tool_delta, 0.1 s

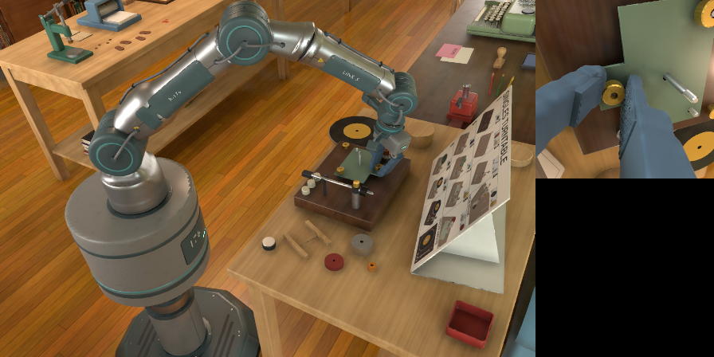R 208 806 1000, -14 97 20, -53 -24 81, 19. Base. Camera 876, -7 63 77, 99 10 0

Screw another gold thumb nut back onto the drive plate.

R493498501500485559494 B500500500
